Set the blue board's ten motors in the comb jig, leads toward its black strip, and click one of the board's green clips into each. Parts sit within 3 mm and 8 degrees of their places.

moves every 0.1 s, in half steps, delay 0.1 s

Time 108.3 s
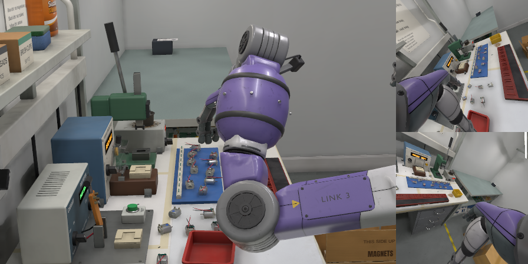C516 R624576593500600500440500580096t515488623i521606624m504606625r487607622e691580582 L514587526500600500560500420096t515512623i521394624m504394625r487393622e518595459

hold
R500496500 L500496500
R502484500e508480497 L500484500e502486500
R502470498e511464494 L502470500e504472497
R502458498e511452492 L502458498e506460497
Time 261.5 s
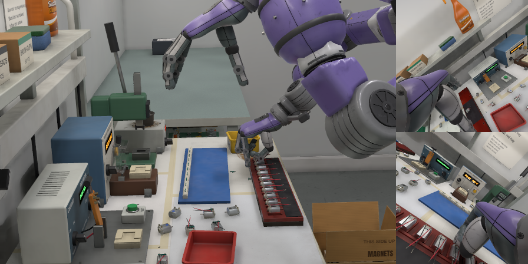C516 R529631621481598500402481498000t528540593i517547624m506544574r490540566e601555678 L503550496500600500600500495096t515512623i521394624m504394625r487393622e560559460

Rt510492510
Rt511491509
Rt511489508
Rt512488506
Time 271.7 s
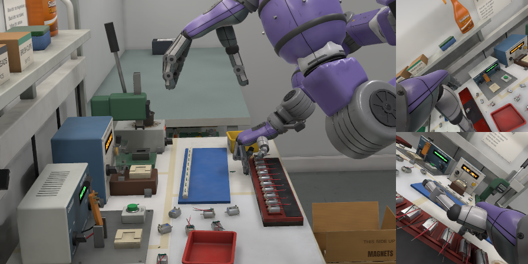C516 R528639631481598500402481499000t620534539i518545624m506544574r490540566e604556678 L503550496500600500600500495096t515512623i521394624m504394625r487393622e560559460

R499502516
R499502516
R499502516
R498502514
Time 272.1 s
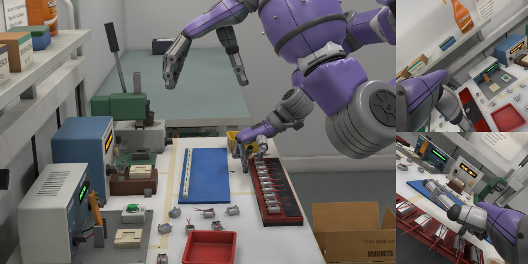C516 R527639635481598500402481498000t620534539i518545624m506544574r490540566e606555679 L503550496500600500600500495096t515512623i521394624m504394625r487393622e560559460

R499502516
R499502516
R499502516
R499502516
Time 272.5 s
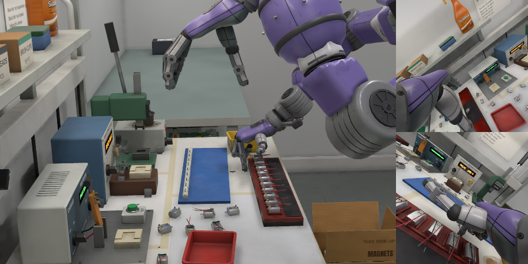C516 R527639637481598500402481498000t620534539i518545624m506544574r490540566e607554679 L503550496500600500600500495096t515512623i521394624m504394625r487393622e560559460

R499502516
R499502516
R500502514
R500502510
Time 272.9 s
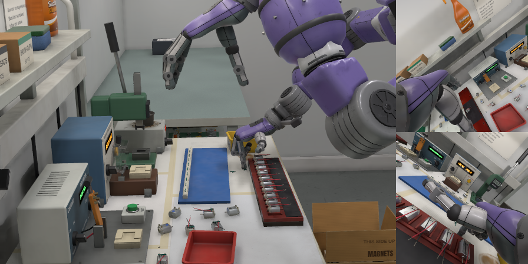C516 R527639641481598500402481498000t620534539i518545624m506544574r490540566e608553680 L503550496500600500600500495096t515512623i521394624m504394625r487393622e560559460

R499502506
hold
hold
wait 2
R499500504
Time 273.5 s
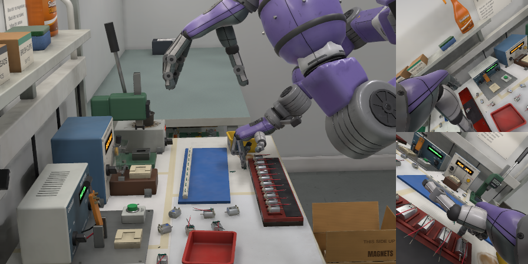C516 R527639642481598500402481498000t620534539i518545624m506544574r490540566e609553680 L503550496500600500600500495096t515512623i521394624m504394625r487393622e560559460

R499502508
R498502513
R498502514
R499502518
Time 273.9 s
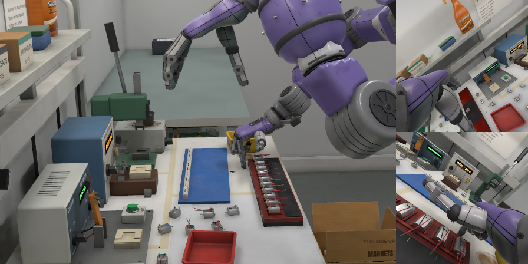C516 R527639643481598500402481498000t620534539i518545624m506544574r490540566e609553680 L503550496500600500600500495096t515512623i521394624m504394625r487393622e560559460

R499502518
R499502516
R499502516
R499502518
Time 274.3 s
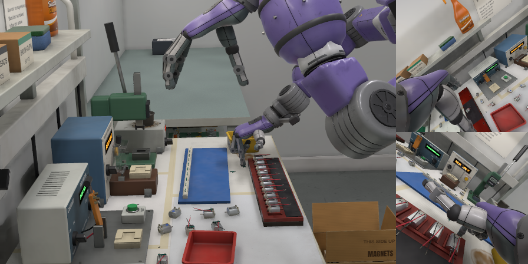C516 R527639647481598500402481498000t620534539i518545624m506544574r490540566e611552680 L503550496500600500600500495096t515512623i521394624m504394625r487393622e560559460

R499502518
R499502516
R499502516
R499502516
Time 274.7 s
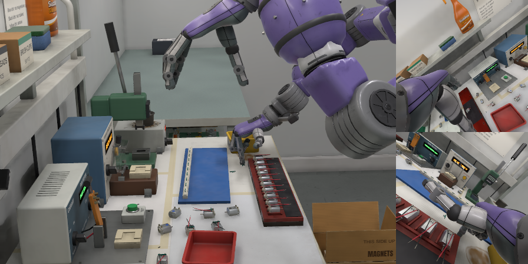C516 R526639650481598500402481498000t620534539i518545624m506544574r490540566e611552681 L503550496500600500600500495096t515512623i521394624m504394625r487393622e560559460

R499502518
R499502518
R499502516
R500502512
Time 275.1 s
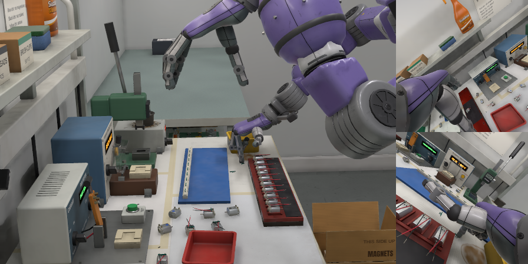C516 R526639653481598500402481498000t620534539i518545624m506544574r490540566e612551681 L503550496500600500600500495096t515512623i521394624m504394625r487393622e560559460

hold
hold
hold
R500496500
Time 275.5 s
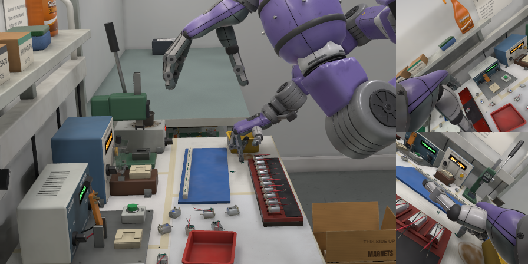C516 R526639655481598500402481498000t620534539i518545624m506544574r490540566e613551681 L503550496500600500600500495096t515512623i521394624m504394625r487393622e560559460

R500490500
R498480500
R498470500
R498470500499500496500
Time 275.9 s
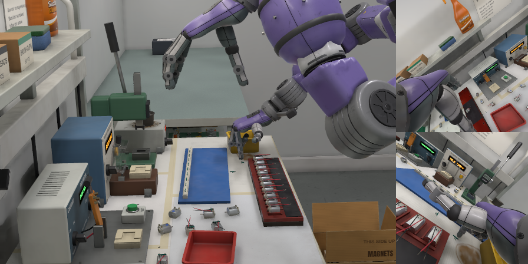C516 R526636655481598500402481498000t620534539i517546624m506544574r490540566e614550681 L503550496500600500600500495096t515512623i521394624m504394625r487393622e560559460

R498470502500500490500
R498460500501500482500
R498448500500500476500
R498454500498500476500
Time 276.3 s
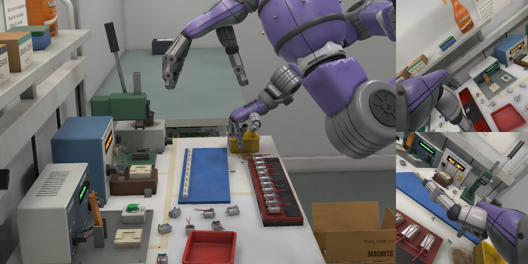C516 R526629655490599501401490499000t620534539i517546624m506544574r490540566e615547682 L503550496500600500600500495096t515512623i521394624m504394625r487393622e560559460

R500468498499500482500
R500486498
hold
R500500500
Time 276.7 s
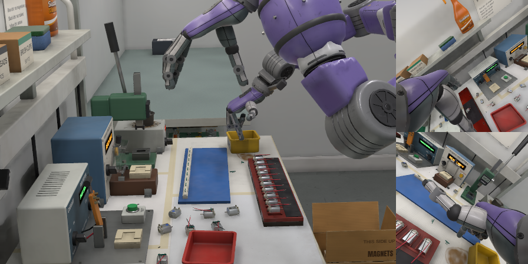C516 R526623655500600500400500499000t620534539i517546624m506544574r490540566e615545682 L503550496500600500600500495096t515512623i521394624m504394625r487393622e560559460

hold
Rt500501498
Rt500494510i499509503
Rt490478537i497522505
Rt467465560i497542503
Rt437464564i499547498
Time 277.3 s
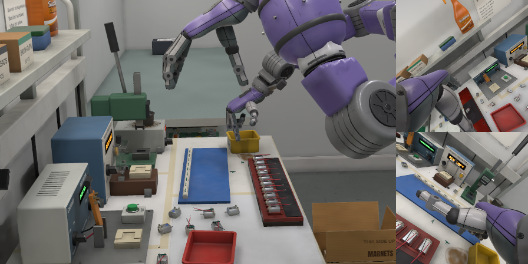C516 R526623655500600500400500499031t609512577i515570629m506544574r490540566e615545682 L503550496500600500600500495096t515512623i521394624m504394625r487393622e560559460

Rt410476546
Ri501518496
hold
Rt489500500
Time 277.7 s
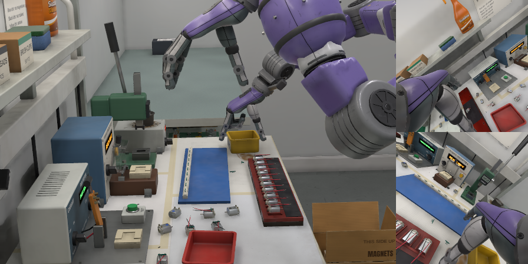C516 R526623655500600500400500499072t521488623i515605624m506544574r490540566e615545682 L503550496500600500600500495096t515512623i521394624m504394625r487393622e560559460

R500500502t494502501i500498501
R501506506500506502500t496507501i500492501
R504514511501514504500t497513501i500489501
R504520513499518504500t499513501i500488498
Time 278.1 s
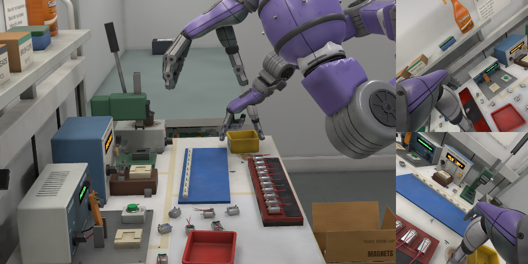C516 R526624656499600500400499502065t516491624i515598625m506544574r490540566e615546682 L503550496500600500600500495096t515512623i521394624m504394625r487393622e560559460

R504522513499518506500i500488490
R501524508501512504500i500487484
R500524502t500501497i501489486
R500518500t500505493i501490493
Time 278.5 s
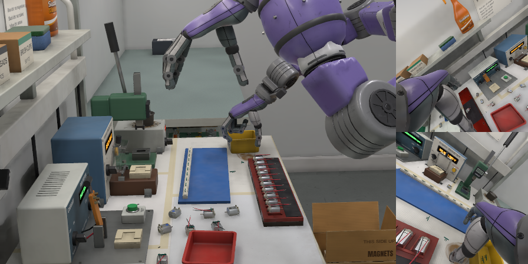C516 R527629658496600500401496512044t515503625i516580612m506544574r490540566e615546682 L503550496500600500600500495096t515512623i521394624m504394625r487393622e560559460

R500510500t500510485i501490497
Rt500511484i501490499
R500502500t500510489i501490500
Rt501510495i500495500
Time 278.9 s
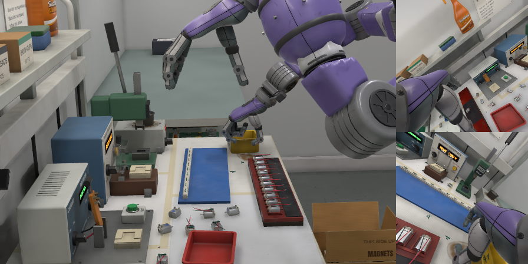C516 R527630658496600500401496512023t516517608i517566608m506544574r490540566e614547682 L503550496500600500600500495096t515512623i521394624m504394625r487393622e560559460

Rt501510498i500496500
Rt501510499i500498500
Rt501508500
Rt501500499i501496498r500500499
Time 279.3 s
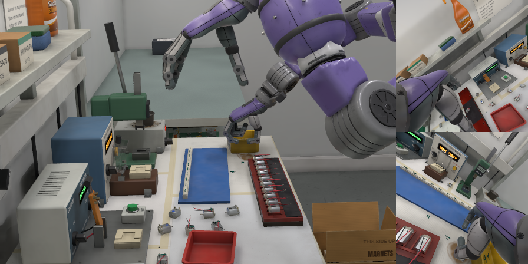C516 R527631658496600500401496512009t517529606i518562608m506544574r490540566e614547682 L503550496500600500600500495096t515512623i521394624m504394625r487393622e560559460

Rt500497500i500499500r500499500
Rt500502500r500499500
Rt500503501r500500501
R500502500t500504500r500501500
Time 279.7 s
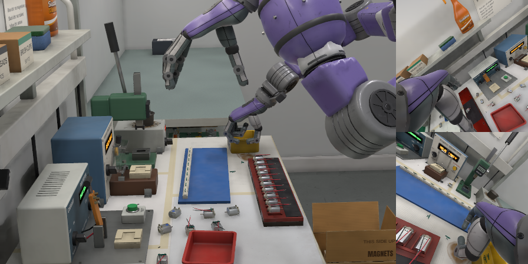C516 R527631658496600500401496512009t517529606i518561608m506544574r490540566e614547682 L503550496500600500600500495096t515512623i521394624m504394625r487393622e560559460

R499512494t501504498i501495498m500500499r500501499
R500526486t500501500i500501500m500500501r500500499
R499532482m500500501
R499532484r500500501
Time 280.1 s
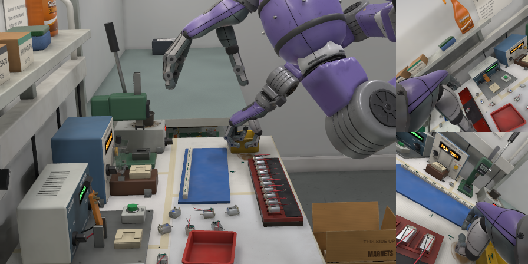C516 R527634657496600500401496512005t518533606i518560607m506544574r490540565e612548681 L503550496500600500600500495096t515512623i521394624m504394625r487393622e560559460

R500532490i500501500
R499528496
R500524500
R500520500
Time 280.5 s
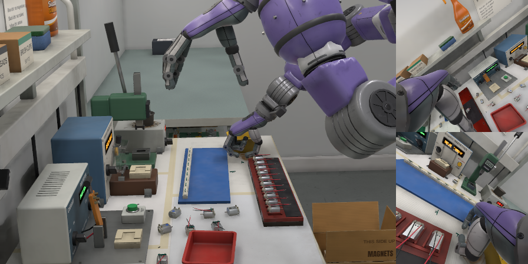C516 R527640655496600500401496512006t517532607i518562608m506544575r490540566e609551680 L503550496500600500600500495096t515512623i521394624m504394625r487393622e560559460

R500512500
hold
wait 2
R500502500500502502500
hold
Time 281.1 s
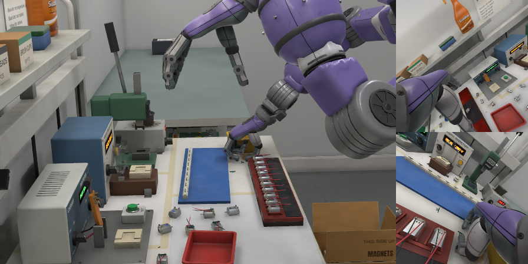C516 R527642655496600500401496512006t517532607i518562608m506544575r490541566e608552680 L503550496500600500600500495096t515512623i521394624m504394625r487393622e560559460

R500504500
hold
R500502500
R500502500
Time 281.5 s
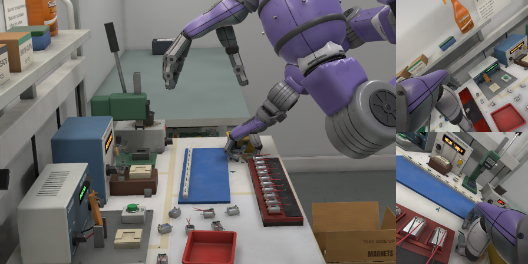C516 R527643655495600501401495513006t517532607i518562608m506544575r490541566e608553680 L503550496500600500600500495096t515512623i521394624m504394625r487393622e560559460

hold
R500502500
R500502500
R500502500
R500504500
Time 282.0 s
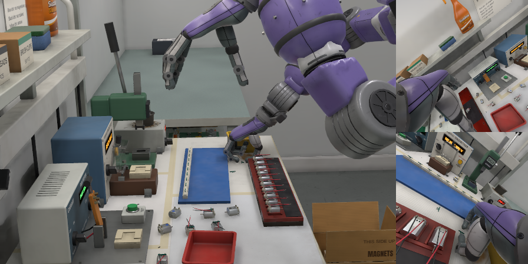C516 R527643655495600500401495513006t517532606i518562608m506544575r490541566e608553680 L503550496500600500600500495096t515512623i521394624m504394625r487393622e560559460

hold
R500500500
Rt501500500
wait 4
Rt500504500i500496500
Rt499505500i500495500
Ri500495500
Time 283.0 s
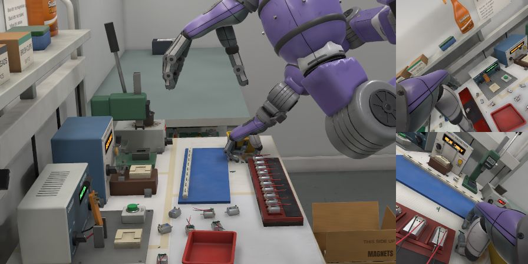C516 R527643655495600501401495513003t518534606i518560608m506544575r490541566e608553680 L503550496500600500600500495096t515512623i521394624m504394625r487393622e560559460

Rt500502500i501495500
Ri500495500
Rt500501500i500495500
Rt500499499i500499499m500500499r500500499
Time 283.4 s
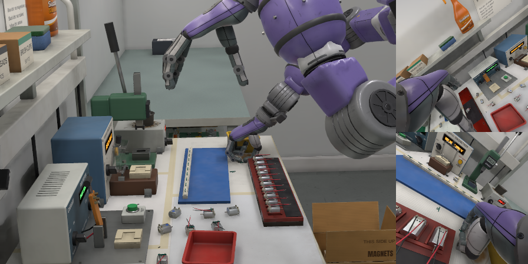C516 R527643655495600501401495513000t517536606i519555608m506544575r490541566e608553680 L503550496500600500600500495096t515512623i521394624m504394625r487393622e560559460

R500502500t500500498i500499498m500500497r500500497
Rt500503498i500497498
Rt500503499m500500497r500500497
Ri500498500m500500497r500500497
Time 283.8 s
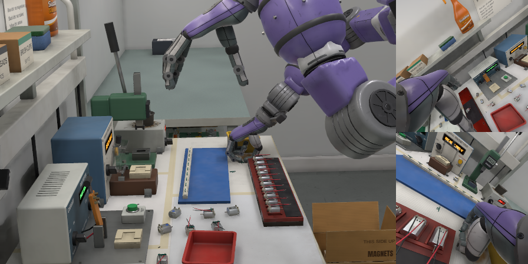C516 R527644655495600501401495513000t517536605i519554607m507544572r490541564e608553680 L503550496500600500600500495096t515512623i521394624m504394625r487393622e560559460

Rm500500497r500501498
hold
R500500500r500500499
R500498500
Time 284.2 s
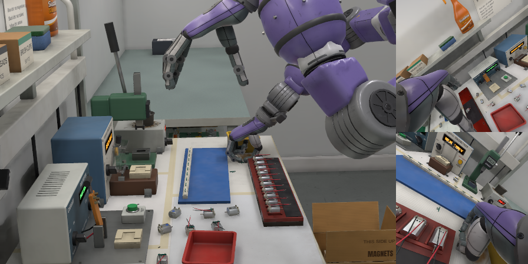C516 R527643655495600501401495513000t517536606i519554608m507544569r490541561e608553680 L503550496500600500600500495096t515512623i521394624m504394625r487393622e560559460

R500494500
R500488500
R500486500
hold
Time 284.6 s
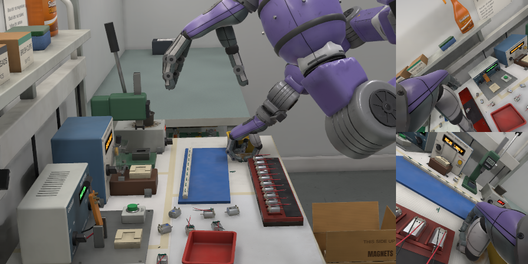C516 R527642655495600500401495513000t517536606i519554608m507544569r490541560e609552680 L503550496500600500600500495096t515512623i521394624m504394625r487393622e560559460

R500498500
hold
hold
R500492500
R500484500
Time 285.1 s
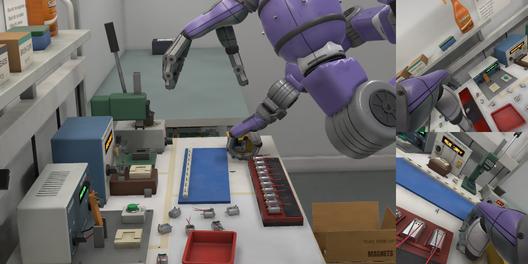C516 R527641655495600501401495513000t517536606i519554608m507544569r490541560e609552680 L503550496500600500600500495096t515512623i521394624m504394625r487393622e560559460

R500474500
R502466498i501497498
R508454486500494500500
R521446468500488500500
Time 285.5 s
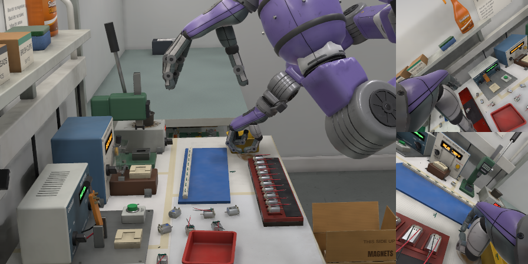C516 R527634654495600501401495511000t517536606i519554608m507544569r490541560e612549681 L503550496500600500600500495096t515512623i521394624m504394625r487393622e560559460

R538456440500482500500
R553476420500474498500
R546496429500476498500
R530506452500484500500
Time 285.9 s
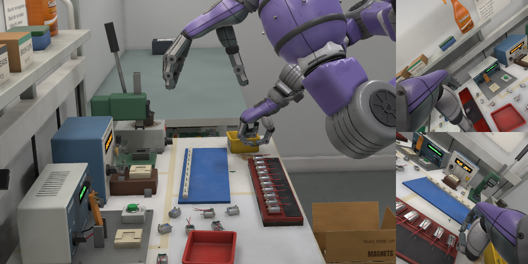C516 R535627642495600500400496498000t517536606i519554608m507544569r490541560e616547682 L503550496500600500600500495096t515512623i521394624m504394625r487393622e560559460

R516516475
R506522491
R500518500500500498500
R500510502
